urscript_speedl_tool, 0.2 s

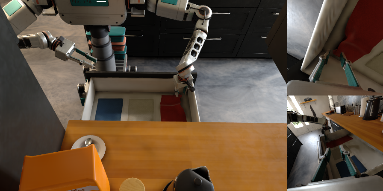R -274 756 848, 90 36 -25, -27 2 -96, 36. L 239 1014 856, 8 98 19, -95 13 -30, 40. Camera 1791, 0 77 63, 100 0 0

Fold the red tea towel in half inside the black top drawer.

speedl(in_tool([0.000, 0.000, 0.000, 0.00, 0.00, 0.00]), a=5) # right
rq_move(191) # right
speedl(in_tool([-0.012, -0.013, 0.035, 0.05, -0.09, 0.53]), a=5) # left
rq_move(184) # left
